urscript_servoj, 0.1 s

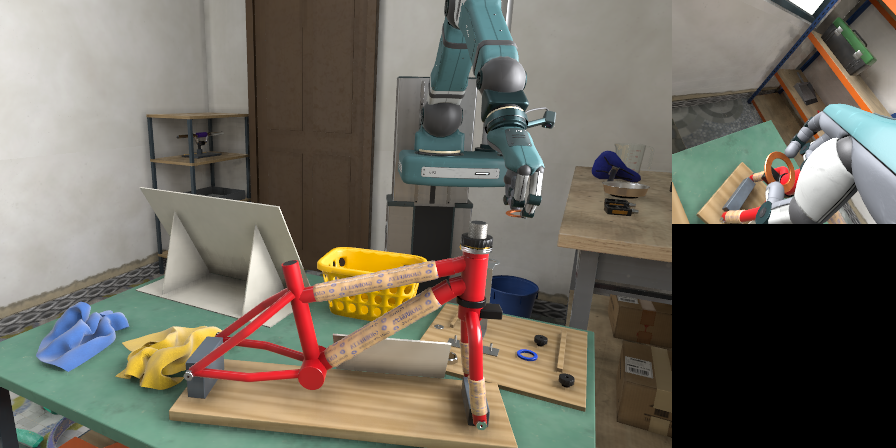R joints -1 37 86 19 0, 724 29 1057, 0 0 -100, 100 2 0, 21, tips 17 22 107, 17 70 108, 6 45 63. Torso joints 702. Base. Camera 1470 -212 1234, -97 -6 -26, -6 100 2
servoj([-0.0210, 0.6542, 1.5064, 0.3392, 0.0052])
rq_move(200)
set_thumb([0.017, 0.022, 0.107])
set_index([0.017, 0.070, 0.108])
set_middle([0.006, 0.045, 0.063])
set_torso([0.702])
set_base([0.000, 0.000, 0.0000])

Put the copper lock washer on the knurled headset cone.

servoj([0.0364, 0.7172, 1.3255, 0.4572, 0.0011])
rq_move(240)
set_thumb([0.017, 0.028, 0.105])
set_index([0.018, 0.063, 0.105])
set_base([0.000, 0.000, 0.0001])
